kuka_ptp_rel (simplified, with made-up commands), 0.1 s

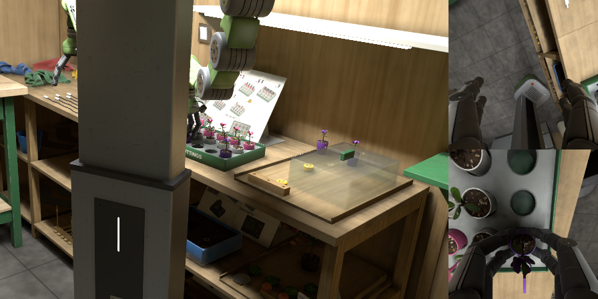R joints -37 24 12 58 141 116 19, 482 108 894, 0 -1 -100, -94 35 0, 19, tips 19 -18 146, 18 17 146, -18 20 146, -18 -20 146. L joints 46 -32 91 57 113 156 -163, 333 461 1076, 0 0 -100, 64 -77 0, 126, tips 18 74 147, 18 -74 147, -18 -74 147, -18 74 147. Torso joints 842. Base. Camera -1144 -560 1473, 90 29 -33, 33 -94 8

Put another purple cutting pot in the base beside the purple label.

R: PTP_REL {A1 0.03, A2 0.23, A3 -0.39, A4 -0.32, A5 0.37, A6 -0.70, A7 0.34}
R: GRIP(4.1)
